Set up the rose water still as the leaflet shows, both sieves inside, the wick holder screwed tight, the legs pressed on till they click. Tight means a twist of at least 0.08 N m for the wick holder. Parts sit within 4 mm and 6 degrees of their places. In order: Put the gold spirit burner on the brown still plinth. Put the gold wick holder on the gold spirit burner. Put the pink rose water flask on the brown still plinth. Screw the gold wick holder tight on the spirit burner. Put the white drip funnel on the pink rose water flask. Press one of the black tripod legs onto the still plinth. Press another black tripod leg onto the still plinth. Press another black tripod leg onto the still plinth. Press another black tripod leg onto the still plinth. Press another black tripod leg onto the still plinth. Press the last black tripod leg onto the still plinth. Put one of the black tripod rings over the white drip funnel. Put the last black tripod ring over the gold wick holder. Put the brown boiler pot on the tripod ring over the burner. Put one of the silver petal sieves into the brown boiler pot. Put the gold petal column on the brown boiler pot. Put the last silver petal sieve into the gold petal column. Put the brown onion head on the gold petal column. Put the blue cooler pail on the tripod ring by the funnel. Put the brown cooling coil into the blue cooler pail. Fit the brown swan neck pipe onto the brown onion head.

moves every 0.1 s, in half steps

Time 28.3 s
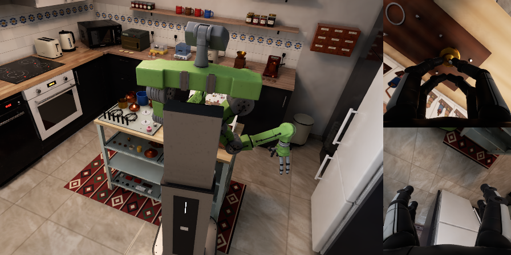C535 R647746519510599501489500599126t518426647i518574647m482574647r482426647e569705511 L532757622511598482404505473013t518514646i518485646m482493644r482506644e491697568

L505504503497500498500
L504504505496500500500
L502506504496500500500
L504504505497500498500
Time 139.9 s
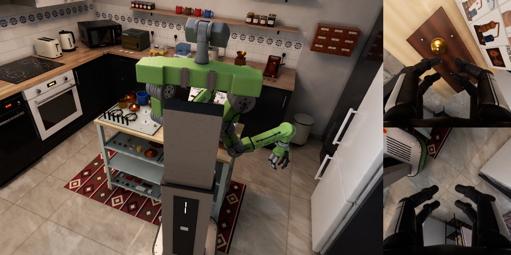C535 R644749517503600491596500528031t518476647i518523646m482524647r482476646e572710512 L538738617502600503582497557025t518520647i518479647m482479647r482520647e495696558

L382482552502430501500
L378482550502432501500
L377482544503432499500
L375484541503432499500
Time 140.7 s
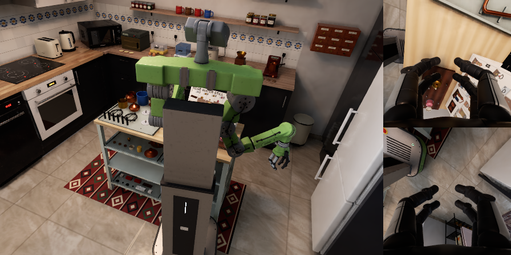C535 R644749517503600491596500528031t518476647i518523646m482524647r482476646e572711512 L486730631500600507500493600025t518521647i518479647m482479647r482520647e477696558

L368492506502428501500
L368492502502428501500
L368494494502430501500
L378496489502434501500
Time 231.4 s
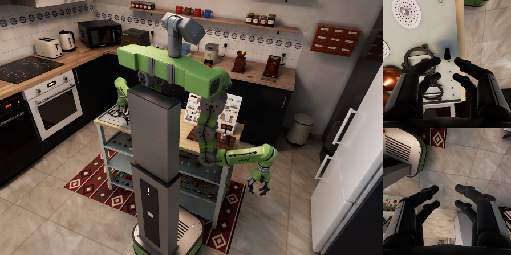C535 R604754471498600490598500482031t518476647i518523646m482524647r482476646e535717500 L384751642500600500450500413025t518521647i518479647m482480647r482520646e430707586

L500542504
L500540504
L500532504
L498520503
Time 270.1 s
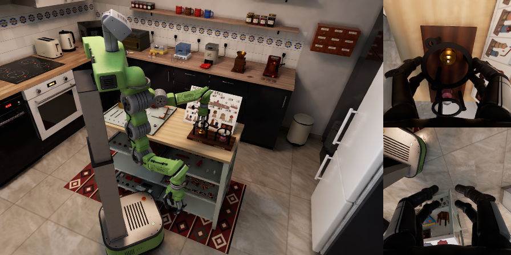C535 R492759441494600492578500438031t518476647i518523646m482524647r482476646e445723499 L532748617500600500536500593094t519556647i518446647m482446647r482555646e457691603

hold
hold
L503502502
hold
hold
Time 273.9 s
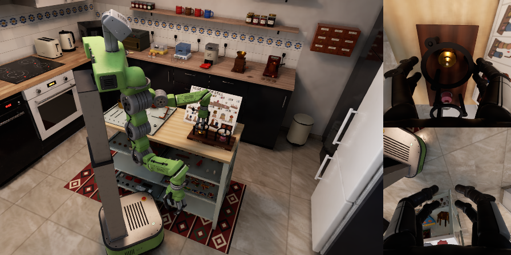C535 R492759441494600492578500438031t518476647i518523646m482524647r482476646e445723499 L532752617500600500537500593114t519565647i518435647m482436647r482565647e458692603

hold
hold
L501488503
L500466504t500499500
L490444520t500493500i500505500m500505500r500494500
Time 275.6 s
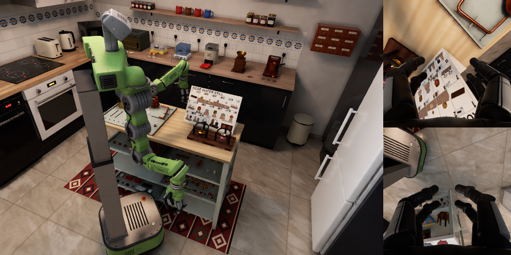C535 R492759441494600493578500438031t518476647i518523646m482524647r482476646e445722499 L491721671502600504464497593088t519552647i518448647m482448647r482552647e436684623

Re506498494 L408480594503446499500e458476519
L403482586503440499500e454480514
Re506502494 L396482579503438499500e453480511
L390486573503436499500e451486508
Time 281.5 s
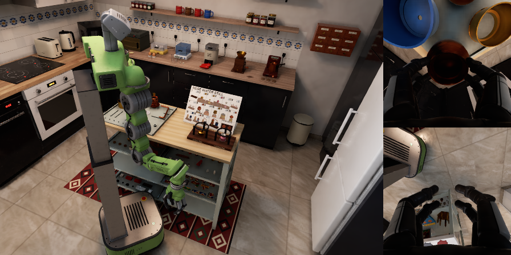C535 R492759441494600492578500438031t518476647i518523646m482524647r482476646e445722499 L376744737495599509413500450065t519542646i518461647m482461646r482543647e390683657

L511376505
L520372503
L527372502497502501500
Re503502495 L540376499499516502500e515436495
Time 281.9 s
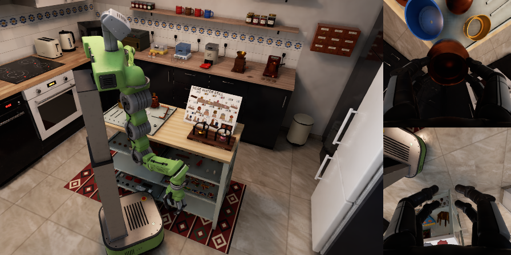C535 R492759441494600492578500438031t518476647i518523646m482524647r482476646e445722499 L379718736495599509413500451065t519542646i518461647m482461646r482543647e392674658

L554382496499532502500
L577400488499542502500
L598420482499546502500
L612448470499546502500
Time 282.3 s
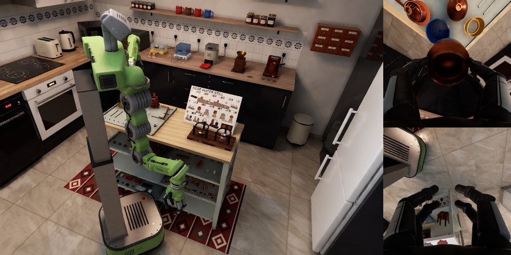C535 R492759441494600492578500438031t518476647i518523646m482524647r482476646e446723499 L393696732496599511403499475065t519542646i518461647m482461646r482543647e398663656

L618470460499544502500e548480447
L622490450498536499500e546488436
Re502498497 L619498443497530498500e542494434
L616506437495520492500e537506438
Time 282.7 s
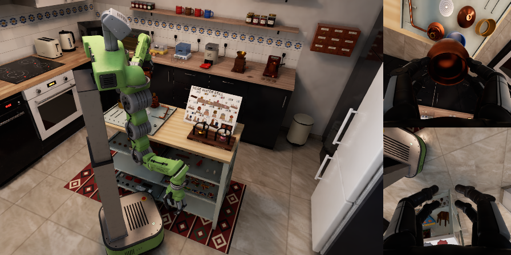C535 R492759441494600492578500438031t518476647i518523646m482524647r482476646e445722499 L417692722499599513400499501065t519542646i518461647m482461646r482543647e408662647

L614510436493512489500e531512442
L612514435493508489500e529516445
L612518435493506489500e526518446
L612520432494506487500e524520445
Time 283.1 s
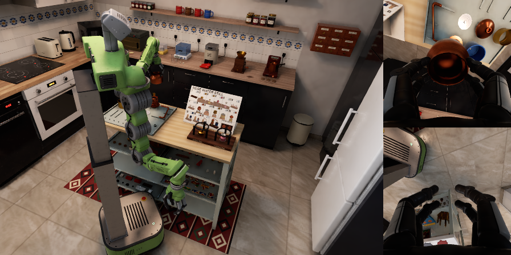C535 R492759441494600492578500438031t518476647i518523646m482524647r482476646e445723499 L440694707507599509401506508065t519542646i518461647m482461646r482543647e415666638

L611520429494506487500
L607522427493506489500
L609524426493506489500
L606526426493506489500
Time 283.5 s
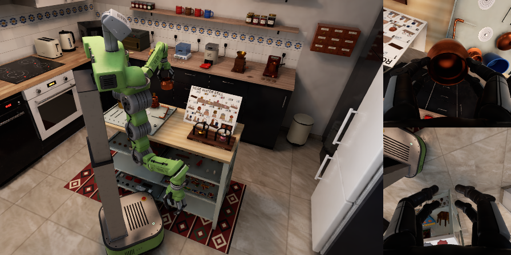C535 R492759441494600492578500438031t518476647i518523646m482524647r482476646e445723499 L462698691515599506402514512065t519542646i518461647m482461646r482543647e421672630

L606526426493506489500e523528455
L604526425495506490500e521524454
L602526421496506488500e519520453
R501500503 L598526419495506490500e520524456
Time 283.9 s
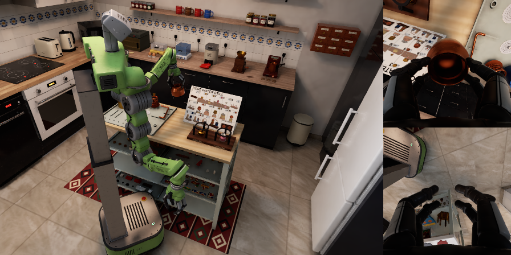C535 R492759441494600492578500438031t518476647i518523646m482524647r482476646e445723499 L484703675522598502404522515065t519542646i518461647m482461646r482543647e427677623

L599526418496508491500e525524459
L598526417501512498500e534520460
Re503494495 L595526413504516505500
L593526409507520511500
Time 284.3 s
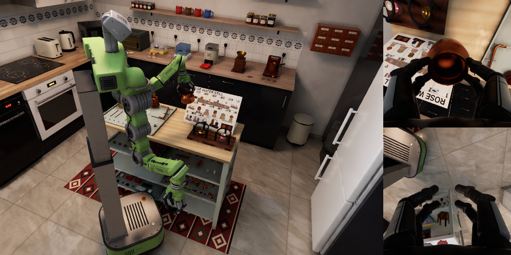C535 R492759441494600492578500438031t518476647i518523646m482524647r482476646e445724499 L503708656523597500405522523065t519542646i518461647m482461646r482543647e435681617

L589528404509520512500
L584532401509522512500
L579532398510524515500
L575538400513528517500
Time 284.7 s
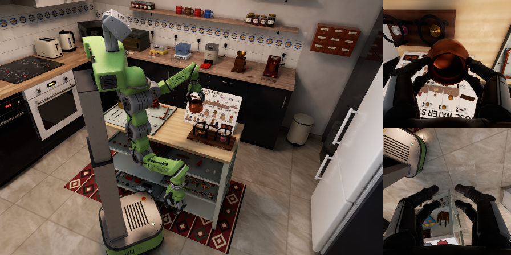C535 R492759441494600492578500438031t518476647i518523646m482524647r482476646e445723499 L520714635512599504408510538065t519542646i518461647m482461646r482543647e446680609

L570548404513528517500
L556558424507518511500
L540564445502508504500
L521560473
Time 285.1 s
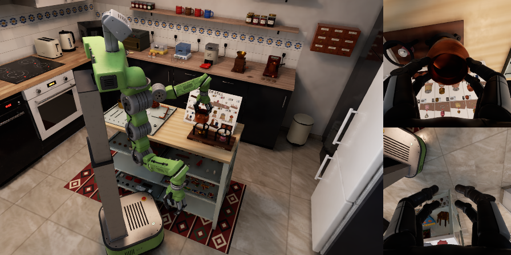C535 R493759441494600492578500438031t518476647i518523646m482524647r482476646e445723499 L532725618504600509414499550065t519542646i518461647m482461646r482543647e456681601

L507548492
L502526504t499482497i501531492m501532492r501465492
hold
hold
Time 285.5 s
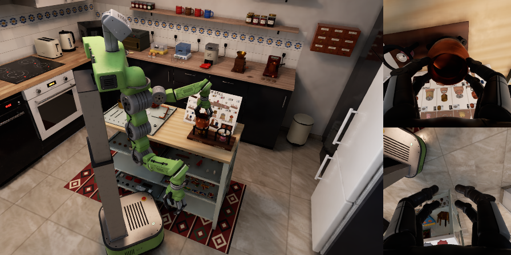C535 R492759441494600492578500438031t518476647i518523646m482524647r482476646e445723499 L533731617505600509414500551065t519542646i518461647m482461646r482543647e456684600

hold
hold
hold
hold
hold
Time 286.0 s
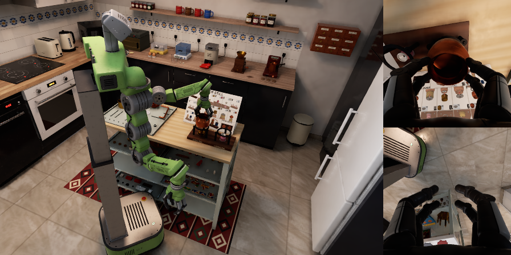C535 R492759441494600492578500438031t518476647i518523646m482524647r482476646e445723499 L533731617505600509414500551065t519542646i518461647m482461646r482543647e456684600

hold
L503504502
L502508501
L501510503
L500510504i501531492m501532492r501465492
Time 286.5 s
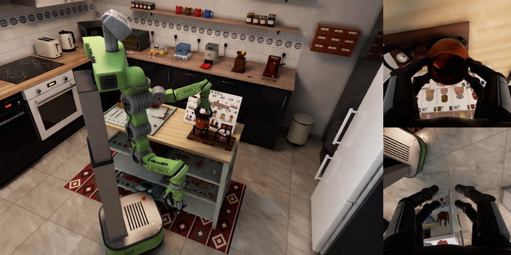C535 R492759441494600492578500438031t518476647i518523646m482524647r482476646e445723499 L533732617505600509414500550065t519542646i518461647m482461646r482543647e456685600

L502510504i501531492m501532492r501465492
L502512504i501531492m501532492r501465492
L501512503i501531492m501532492r501465492
L501512503i501531492m501532492r501465492
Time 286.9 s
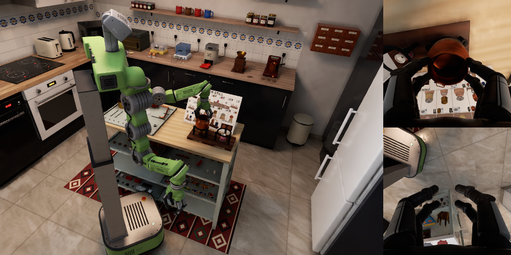C535 R492759441494600492578500438031t518476647i518523646m482524647r482476646e445723499 L533734617505600509414500551065t519542646i518461647m482461646r482543647e456686600

L502512501i501531492m501532492r501465492
L503512502i501531492m501532492r501465492
L502510504i501531492m501532492r501465492
Li501531492m501532491r501465491
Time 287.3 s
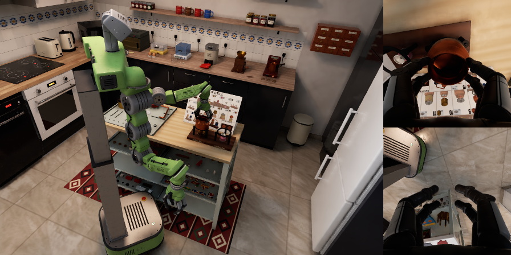C535 R492759441494600492578500438031t518476647i518523646m482524647r482476646e445723499 L533736617505600509414500551065t519542646i518461646m482461646r482543647e456686600

Li501531492m501532491r501465491
Li501531492m501532491r501465491
Li501531492m501532492r501465492
L502502504i501531492m501532492r501465492
Li501531492m501532492r501465492
Li501531492m501532492r501465492
Li501531492m501532492r501465492
Li501531492m501532492r501465492
Li501531492m501532492r501465492
Li501531492m501532492r501465492
Li501531492m501532492r501465492
Lt499487499i501522496m501523496r501475496
Lt500496500i500507500m500507500r500492500
Lt500501500i500499500m500499500r500501500
L501504503t500501500i500499500m500499500r500501500
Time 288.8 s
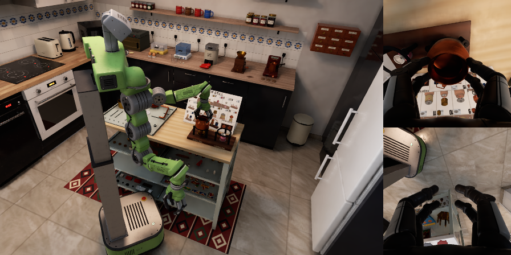C535 R492759441494600492578500438031t518476647i518523646m482524647r482476646e445723499 L533736617505600509414500551069t519544647i518459647m482459647r482545647e456686600

Lt500502500i500498500m500499500r500501500
Lt500502500i500498500m500498500r500502500
Lt500506500i500492500m500492500r500506500
Lt500506500i500491500m500490500r500508500
Lt500504500i500493500m500493500r500505500
Lr500500499
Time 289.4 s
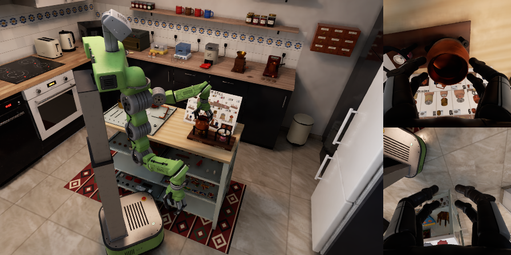C535 R492759441494600492578500438031t518476647i518523646m482524647r482476646e445723499 L533736617505600509414500551084t519550647i518451647m482450647r482552647e456686600

L502498504
L502478504
L497454510t499495500i500503500m500503500r500497500
L475440529500502500500t499489500i500508500m500508500r500492500
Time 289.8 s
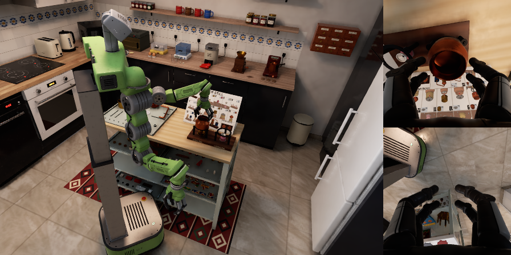C535 R492759441494600492578500438031t518476647i518523646m482524647r482476646e445723499 L532731618505599509414500551084t519550647i518450647m482450647r482550646e456684601

L449442553497508501500t500488500i500511500m500512500r500487501
L424458578496520502500i500512500m500512500r500487500
L411476593494532506500t500495500i500512500m500512500r500488500
L406494600496534507500t500491500i500512500m500512500r500488500
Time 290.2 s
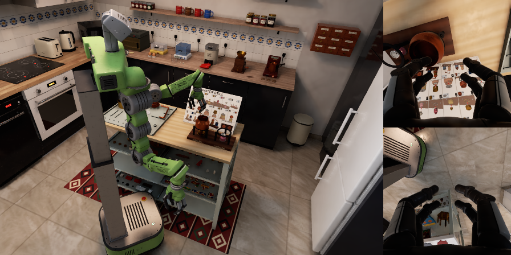C535 R492759441494600492578500438031t518476647i518523646m482524647r482476646e445723499 L518721631506600506421501561059t519538647i518463647m482463647r482536647e446682606

L406504597496532507500t500489500i500512500m500512500r500488500
L403512593497530505500t500488500i500505500m500505500r500495500e437494515
L401518590495528504500t500495500i500506500m500506500r500495500e434496512
L396526586497528501500i500503499m500503499e430506504
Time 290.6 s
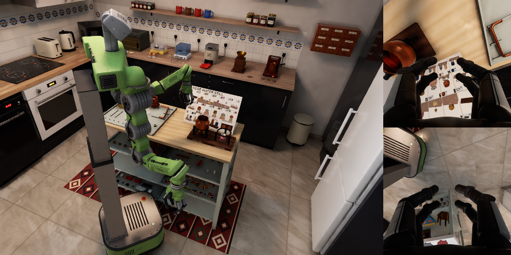C535 R492759441494600492578500438031t518476647i518523646m482524647r482476646e445722499 L498721649505600502436501577037t519525647i518473647m482472647r482527647e434682611

L393534583499528495500t500494498i500512497m500512497r500488497e425518496
L392542577498526487500t500498500i500502500m500502500r500498500e422532490
L391546572497526482500t500495499i500506499m500506499r500494499e425542485
L389552566498526480500t500502500i500496501m500497501r500504501
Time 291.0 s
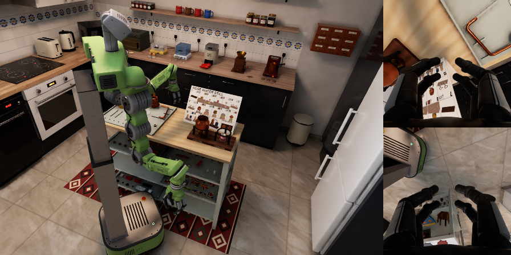C535 R492759441494600492578500438031t518476647i518523646m482524647r482476646e445723499 L476729665514599499453508588028t519522646i518479646m482479646r482521646e419688612

L390554562501524479500t500501501
L390558557501524479500t500502501r500504501
L387560551499526478500
L384560540497530477500
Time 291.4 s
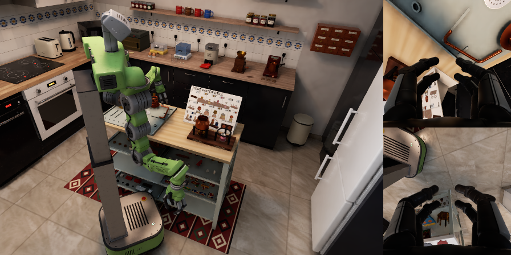C535 R492759441494600492578500438031t518476647i518523646m482524647r482476646e445723499 L453739676529596494471515595031t519524647i518476646m482477646r482523647e408694612

L379560525500532477500
L380556502505534484500
L384548476512536496500
L396536444516538500500
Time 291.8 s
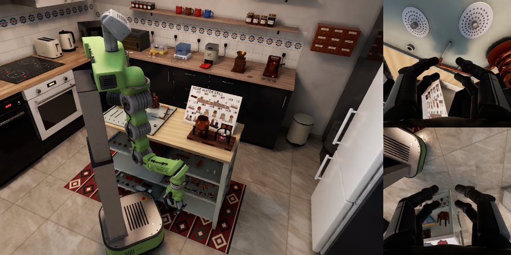C535 R492759441494600492578500438031t518476647i518523646m482524647r482476646e445723499 L428750676538592489496514599032t519524647i518476646m482477646r482524647e401696609

L408528421518538501500
L423520415517540503500e498496396
L436516424516538505500e507500408
L453514443510524503500e509502428
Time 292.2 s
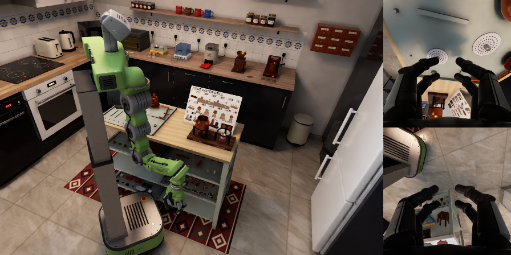C535 R492759441494600493578500438031t518476647i518523646m482524647r482476646e445723499 L411753659535593491523500597032t519524647i518476646m482477646r482524647e400696592

L467514461e509502447
L484510483e507498469
Le504496482
hold
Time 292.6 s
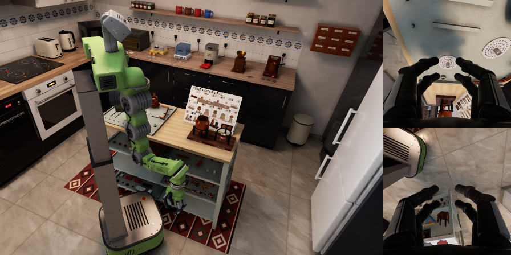C535 R492759441494600492578500438031t518476647i518523646m482524647r482476646e445723499 L406755654535593491527499596032t519524647i518476646m482477646r482524647e400697587

hold
B501499500
B507491500
B516479501
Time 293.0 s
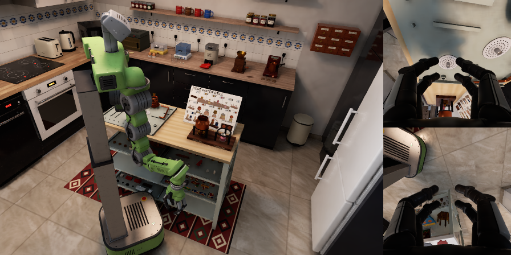C535 R493759441494600492578500438031t518476647i518523646m482524647r482476646e447723498 L407755653535593491527500596032t519524647i518476646m482477646r482524647e402697586

L507502500499500502500 B524468502
B527465502
B524469501
B516480500
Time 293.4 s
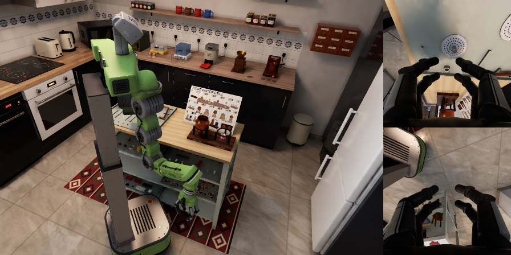C535 R510760433493600493579501438031t518476647i518523646m482524647r482476646e462723491 L423754645533594491526500596032t519524647i518476646m482477646r482524647e416697578

hold
hold
hold
hold
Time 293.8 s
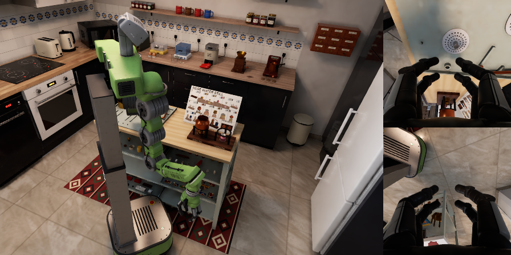C535 R510759433494600492579499438031t518476647i518523646m482524647r482476646e463723491 L423755645534593490526500596032t519524647i518476646m482477646r482524647e418697579

hold
hold
hold
hold
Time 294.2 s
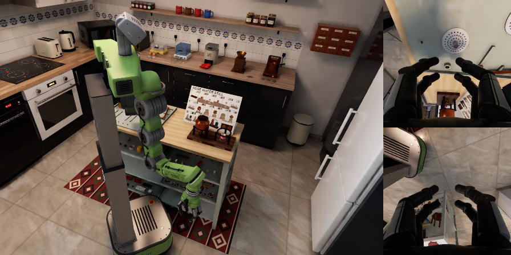C535 R512760432493600493579501438031t518476647i518523646m482524647r482476646e464723490 L425755644533594491526500596032t519524647i518476646m482477646r482524647e418697578

hold
hold
L499506513501504510500
L506508520504508521500
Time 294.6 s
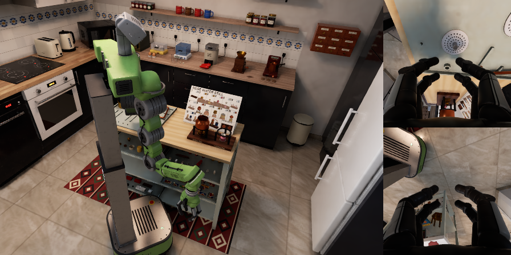C535 R510759433494600492579500438031t518476647i518523646m482524647r482476646e463723490 L424755646532594491527500596032t519524647i518476646m482477646r482524647e418697578

L510520525507502527500
L508534529508496529500
L505544522507494519500
L500544512505498508500
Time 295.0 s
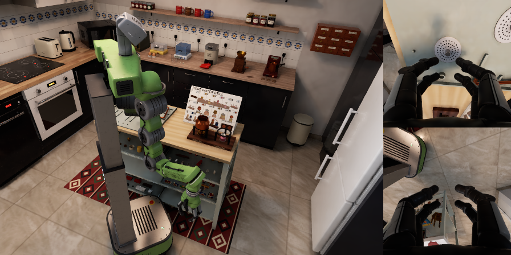C535 R511759433494600492579500438031t518476647i518523646m482524647r482476646e464723490 L425760650515599495527501596032t519524647i518476646m482477646r482524647e418700579

L498530503
hold
hold
hold
